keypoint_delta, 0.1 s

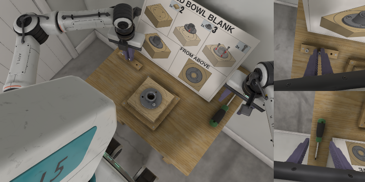R 294 734 208, 0 100 0, -76 0 65, 64. L -70 807 445, 0 100 0, 94 0 -35, 10. Base. Camera 1641, -5 94 34, 100 5 0

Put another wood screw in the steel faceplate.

R500500500 L502475496491500504508500497 B500500500
